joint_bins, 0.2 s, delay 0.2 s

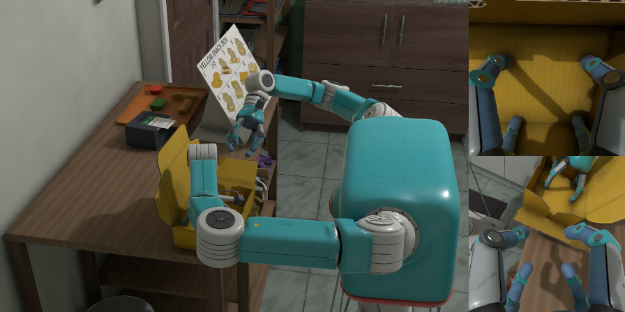R joints 47 70 -21 113 118 -69 70, 434 -205 108, 9 79 -61, 93 -28 -23, 60, tips 0 -37 124, 37 0 123, 0 37 123, -36 0 123. L joints 93 35 -70 90 -87 93 -154, 473 65 14, 0 0 -100, -67 74 0, 108, tips 0 60 123, 61 0 123, 0 -62 123, -61 0 123. Torso joints 320. Base. Camera 121 1248 953, 20 -84 -51, -98 -22 -2

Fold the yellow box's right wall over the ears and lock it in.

132 132 115 124 124 123 161 121 128 128 128 128 128 128 128 128 128 128 128 128 128 128 128 128 128 128 128 224 128 129 128 128 128 128 128 128 128 127 128 128 128 128 128 128
